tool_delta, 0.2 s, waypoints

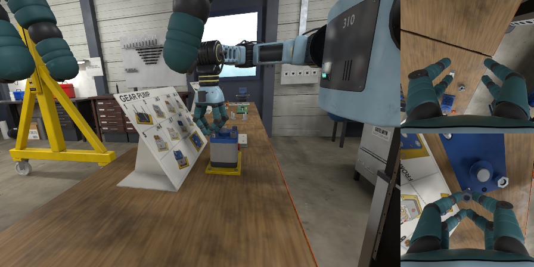R 24 156 586, -1 100 0, 86 0 -52, 11, tips 18 -14 130, 19 14 130, -19 4 130, -19 -7 130. L -46 -17 110, 0 100 0, 100 0 7, 57, tips 18 37 131, 19 -36 131, -19 -37 131, -19 37 131. Base. Camera 294, -1 27 96, 100 5 0

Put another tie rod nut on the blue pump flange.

R502503501500500500489t500513494i500481491m500482489r500519489 L500500500500500500501t500501500i500500500r500500500 B500500500
